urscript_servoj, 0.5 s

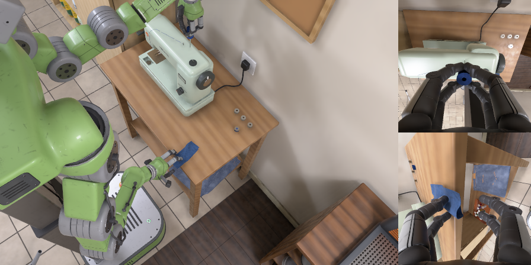R joints -43 -38 17 79 111 36 73, 346 -101 526, 74 9 -67, -67 -8 -74, 57, tips 18 -38 147, 18 35 147, -18 36 147, -18 -36 147. L joints -4 30 60 20 123 144 -143, 631 160 904, 0 0 -100, 1 -100 0, 0, tips 19 5 147, 18 -8 147, -18 -7 147, -18 6 146. Torso joints 821. Camera 84 -542 1831, 30 33 -89, 79 -62 3
servoj([-0.7578, -0.6637, 0.2921, 1.3866, 1.9343, 0.6249, 1.2779]) # right
rq_move(140) # right
set_thumb([0.018, -0.038, 0.147]) # right
set_index([0.018, 0.035, 0.147]) # right
set_middle([-0.018, 0.036, 0.147]) # right
set_ring([-0.018, -0.036, 0.147]) # right
servoj([-0.0679, 0.5297, 1.0511, 0.3532, 2.1505, 2.5094, -2.4871]) # left
rq_move(255) # left
set_thumb([0.019, 0.005, 0.147]) # left
set_index([0.018, -0.008, 0.147]) # left
set_middle([-0.018, -0.007, 0.147]) # left
set_ring([-0.018, 0.006, 0.146]) # left
set_torso([0.821])

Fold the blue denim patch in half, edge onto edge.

servoj([-0.7969, -0.6719, 0.2743, 1.3981, 1.8906, 0.6461, 1.3412]) # right
rq_move(149) # right
set_thumb([0.018, -0.032, 0.146]) # right
set_index([0.018, 0.036, 0.147]) # right
servoj([-0.0679, 0.5305, 1.0507, 0.3527, 2.1503, 2.5095, -2.4872]) # left
set_thumb([0.019, 0.000, 0.145]) # left
set_index([0.018, 0.000, 0.144]) # left
set_middle([-0.018, 0.000, 0.144]) # left
set_ring([-0.018, 0.000, 0.144]) # left
